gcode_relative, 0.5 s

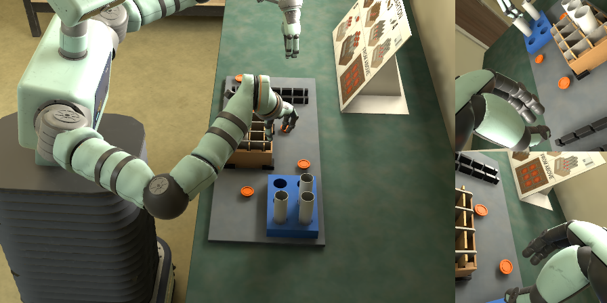R 573 -108 165, -2 1 -100, 71 71 -1, 40, tips 13 13 105, 20 66 106, 6 66 105. L 598 218 173, 0 0 -100, -27 96 0, 12, tips 12 -27 104, 20 -52 105, 5 -52 105. Base. Camera 544 -1227 1146, -6 73 -68, 100 7 -2

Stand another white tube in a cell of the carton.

T1 G91 G1 X57.6 Y-93.7 Z-7.2 A0.1 B-0.8 C-0.1 S39.8
T2 G91 G1 X0.0 Y0.0 Z0.0 A0.0 B0.0 C0.0 S12.5
